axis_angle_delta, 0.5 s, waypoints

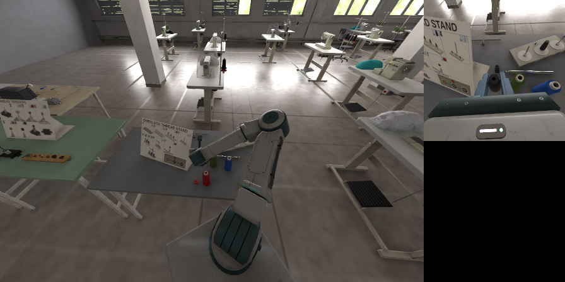R 561 -95 212, 71 -33 -62, -42 -91 0, 25. Base. Head -27 44. Camera -4 113 868, 64 -33 -70, -46 -89 0

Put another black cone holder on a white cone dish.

position: 5.3 -16.4 -3.8; rotation: 0.00 -0.02 -1.00 19.7; gripper: 0.1
base: 0.0 0.0 0.0
head: 0.1 0.0
